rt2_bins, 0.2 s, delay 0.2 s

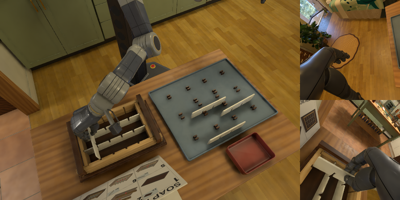R 269 -694 131, -8 -6 -100, -57 -82 9, 0, tips 14 39 124, 23 53 125, 6 54 125, -11 42 56, -22 42 51. L 493 113 266, 0 0 -100, -100 0 0, 96, tips 15 12 123, 21 -106 124, 4 -106 125, -13 -107 122, -28 -104 102. Base. Camera 603 -761 759, -32 40 -86, 83 55 -5

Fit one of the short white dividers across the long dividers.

0 129 128 124 128 128 128 255 128 128 128 128 128 128 128 128 128 128 128 128 128 128 128 128 128 128 128 128 128 0 128 128 128 128 128 128 128 128 128 128 128 128 128 128 128 128 128 128
